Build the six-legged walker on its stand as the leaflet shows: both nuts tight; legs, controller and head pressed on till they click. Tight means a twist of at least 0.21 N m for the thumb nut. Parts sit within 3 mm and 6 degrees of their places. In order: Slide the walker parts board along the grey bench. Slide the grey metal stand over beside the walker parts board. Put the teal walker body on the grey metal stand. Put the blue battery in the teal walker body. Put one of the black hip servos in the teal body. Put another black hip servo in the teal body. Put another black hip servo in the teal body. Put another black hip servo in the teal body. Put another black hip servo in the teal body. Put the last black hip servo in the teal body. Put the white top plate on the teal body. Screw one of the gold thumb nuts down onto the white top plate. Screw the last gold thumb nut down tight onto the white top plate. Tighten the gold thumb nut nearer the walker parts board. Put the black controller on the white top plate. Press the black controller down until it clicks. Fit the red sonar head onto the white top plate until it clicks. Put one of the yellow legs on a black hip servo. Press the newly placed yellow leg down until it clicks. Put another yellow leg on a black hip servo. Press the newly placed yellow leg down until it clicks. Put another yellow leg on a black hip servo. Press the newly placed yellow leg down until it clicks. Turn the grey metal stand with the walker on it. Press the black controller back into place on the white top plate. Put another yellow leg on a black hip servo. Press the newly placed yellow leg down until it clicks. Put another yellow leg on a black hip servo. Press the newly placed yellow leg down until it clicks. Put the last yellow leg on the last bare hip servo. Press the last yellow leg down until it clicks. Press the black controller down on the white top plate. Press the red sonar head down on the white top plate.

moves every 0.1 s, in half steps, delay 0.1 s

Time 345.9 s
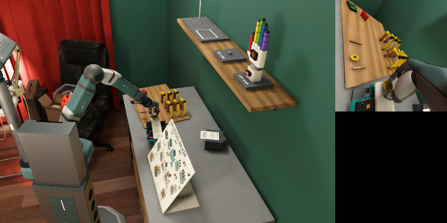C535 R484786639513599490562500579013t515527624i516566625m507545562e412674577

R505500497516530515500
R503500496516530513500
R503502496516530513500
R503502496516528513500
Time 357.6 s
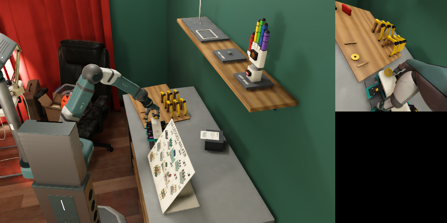C535 R479784629487599490579517559052t515502624i514596625m507543574e411672574

R470500499i501493501
R470500511500494502500i502493501
R478500522498492502500i503495501
R486502532500492500500i504500501
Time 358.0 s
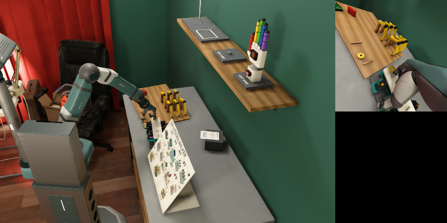C535 R473784629486598489577517561048t515502624i514587625m507543574e408670572

R500502535i503503500
R511500532500496500500i502507500
R520500526i501510499
R527502517500502500500i499514499
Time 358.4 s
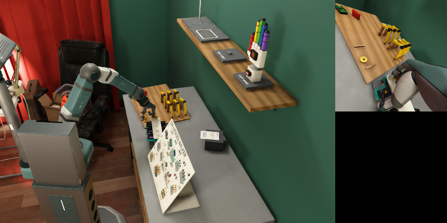C535 R473784634487598489575517564045t515502624i518582626m507543574e408672575

R530502503i499513499
R530500493500504500500i497512499
R523500488500504500500
Ri496501499
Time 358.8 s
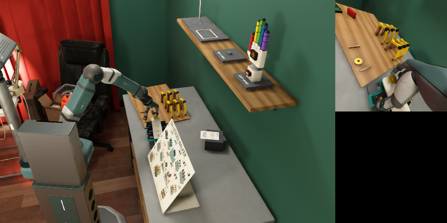C535 R479784635486598489576518562053t515502624i517597625m507543574e411674576

R502500498i498496500
Ri499495500
Ri500495500
hold
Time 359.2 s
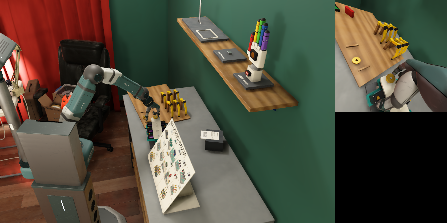C535 R479784635486598489577518562052t515502624i515595625m507543574e412674576

R500500498i501496501
R502498488500502500500i501496501
R502498478500504500500
R497500473500504500500i500495501
R489500472500504500500i499493501
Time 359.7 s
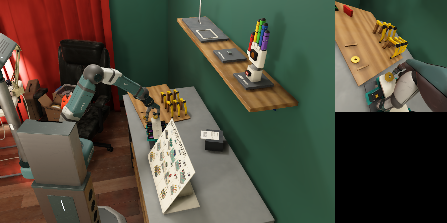C535 R480784633486598489578517561052t515502624i516595625m507543574e412673575

R480500478i500492501
R472500487500498500500i501491501
R468500498500496500500i502492501
R470502511500494500500
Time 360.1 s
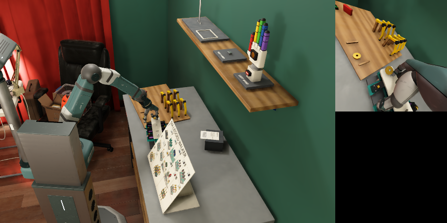C535 R477784628486599490579517559051t515502624i513592625m507543574e409671572

R478502522500494500500
R487500530500492502500i502502500
R499500530i501505500
R511500528500496500500i500507499
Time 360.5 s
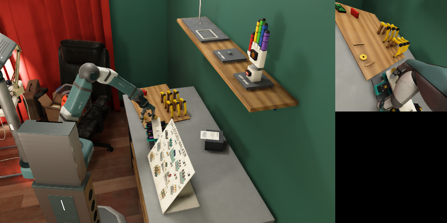C535 R472784631487599489576517562046t515502624i516584626m507543574e407671573

R520500524i500510499
R528500515500502500500i499513499
R530502501500504500500i498513499
R530500491500506500500i498511498
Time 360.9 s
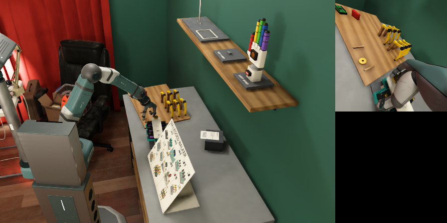C535 R475784636487598488575518564048t515502624i518587626m507543574e410673576

R523500488i497507498
Ri497501499
Ri499496501
Ri500494501
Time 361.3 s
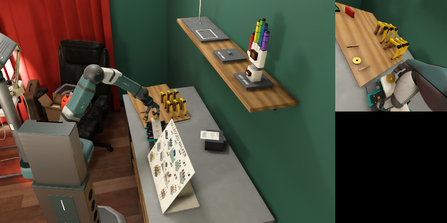C535 R479784635486598489577518562053t515502624i515598624m507543574e412674576

hold
Ri500495501
R500500498
R502500488500502500500i500495501
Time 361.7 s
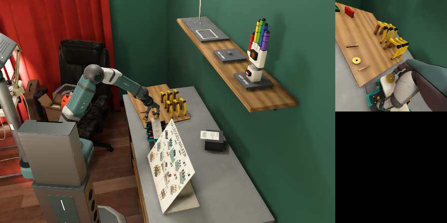C535 R479784635486598489577518562052t515502624i515595625m507543574e412674576

R504500476500504500500i500495501
R497500471500504500500i500494501
R489500472500504500500i500493501
R480498478i500492501
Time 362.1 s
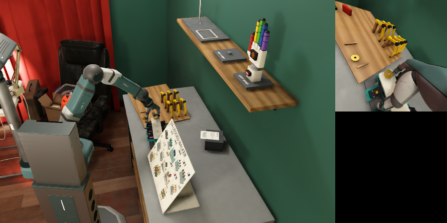C535 R479784631486599489578517560052t515502624i514595625m507543574e411673574

R472500487500498500500i501491501
R470500499500496500500
R470500509500494500500
R476500522500492500500i503496500
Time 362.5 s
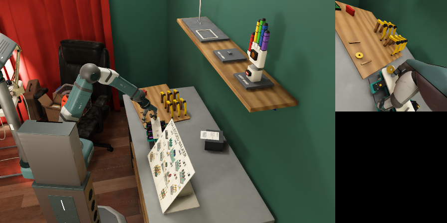C535 R475784628487599490578517560048t515502624i513588626m507543574e408671572

R487502530i503501500
R501500531500496502500i501505499
R509500528500496500500i500508500
R520500524500498500500i499510499
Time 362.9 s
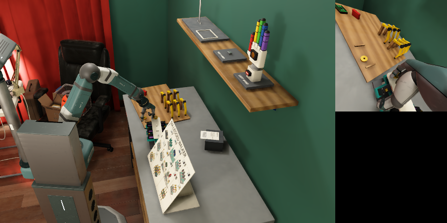C535 R473784633487598489576518563046t515502624i516582626m507543574e408671574

R528500515500502500500i499514499
R532500502500504500500i498513498
R532500491i497515498
R526500490500504498500i497516498
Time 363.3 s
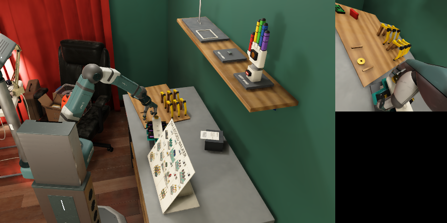C535 R476784636487598488576518563047t515502624i518586626m507543574e410673576

R516500491502504500500i496513498
Ri496511498
Ri494510497
Ri495509497
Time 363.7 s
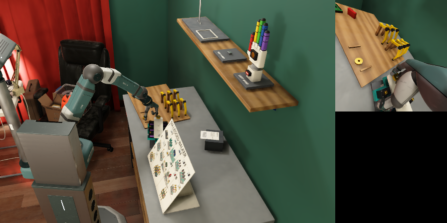C535 R478784636487598489576517563051t515502624i519593626m507543574e411674576

hold
Ri494508498
R509498495i494507498
R500496502500500500500i493506498
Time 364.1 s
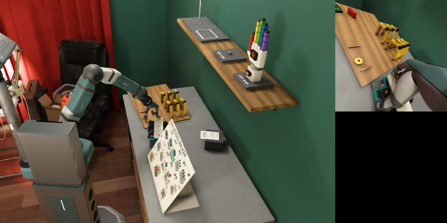C535 R478785636487598489576518563052t515502624i517594625m507543574e411674576

R493486507500498500500i493504498
R497468504500496498500i495503499
R506462501501492494500t500511500i501488501
R510478502500484488500t501514501i504484502
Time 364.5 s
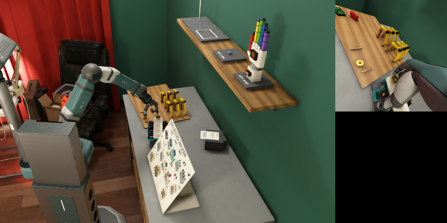C535 R477780637488599488574517565053t515503624i511599624m507543574e409673576

R513496504499478484500t501513500i504485501
R513502506497478483500t500504500i502487500
R513502504497478483500t500502500i501495500
R513502504497476481500t500502500i500495500
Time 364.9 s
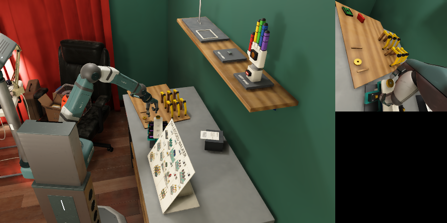C535 R480779638501599486565510575031t515516624i515579625m507543574e409672575

R514502502495476481500t500502500
R514502502495478481500t500500499
R513504504495478481500t500505499i500493499m500500499
R513504504496478479500t500502500i500498500m499500500
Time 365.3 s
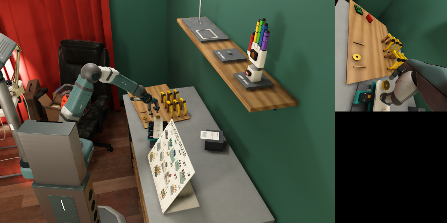C535 R484779639518597484552504585028t515517624i515576625m507543574e409672575

R513504504496480479500t500507499i501493499m500500499
R511504504495482481500t500499501i500503501m500500501
R509502504495484485500
R508502501496488487500
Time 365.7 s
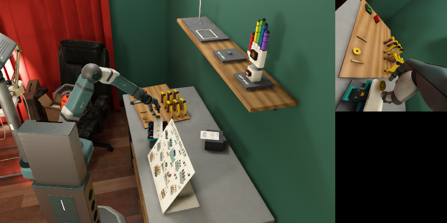C535 R487780640534593485539501592022t515521624i515572625m506543573e409673576

R506502501497492491500
hold
hold
hold
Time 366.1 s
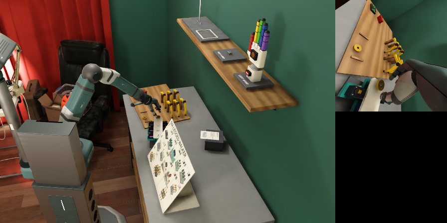C535 R488780640540591485535500594026t515519625i515575626m506543574e410673576

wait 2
R500514500
R500528500
R500532500
R500528500
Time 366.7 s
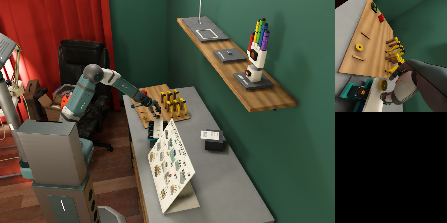C535 R488784640539591485535500594026t515519625i515575626m506543574e411674577

R498516500
hold
hold
R500500500t500506500i500494500
hold
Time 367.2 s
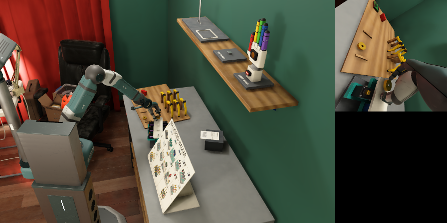C535 R488787640539591485535500594026t515519625i515575626m506543574e413676579

Rt500506500i500494500
Rt500505500i500493500
Rt500505500i500493500
Rt500505500i500499500
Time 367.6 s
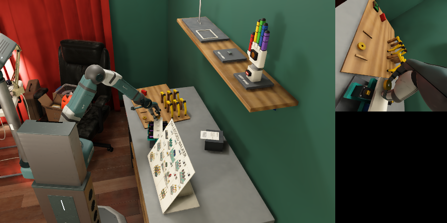C535 R488787640539591485535500594016t515525625i515569626m506543574e413676579

R500500500t500505499i501492498
Rt501515495i503482494m500500497
Rt502524491i504473490
Rt502526491i504473490m500500497
Rt503526491m500500497
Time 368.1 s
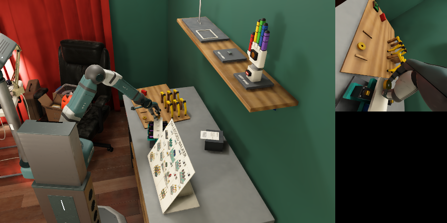C535 R488787640539591485535500594012t515528624i515566625m507544572e413676579

R500498500504504503500m500500497
R500498500505510509500m500500497
R502498500508516514500m500500497
R502498498509522516500t503523492i504476491m500500497
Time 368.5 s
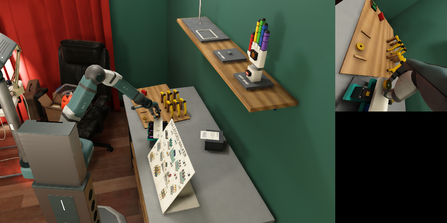C535 R488787640536592485538500592012t515528624i515566625m507544569e413676579

R504498499511526520500t504526491i505474490m500500497
R504498499510528522500m500500497
R504498499513530521500t506526491
R503498496515530517500m500501498
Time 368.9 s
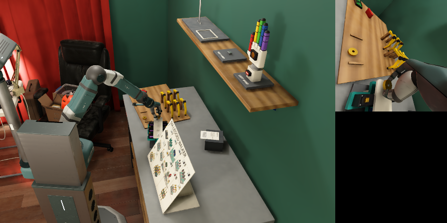C535 R489787640520597487554500584012t512528624i519565626m507544565e414677579

R503498496515530517500
R503498496515530517500t509526491
R503498496516532515500t511526491
R503498496518532515500
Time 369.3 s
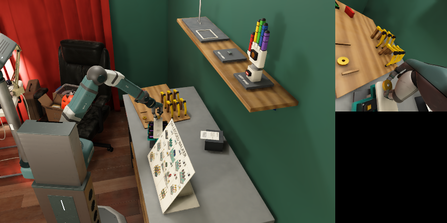C535 R489787640506600495572499569012t510528624i520565626m507545563e415677578

R503500496518532513500t513526491
R503500494518530511500
R501500494518530511500
R501500494520532512500t514526491
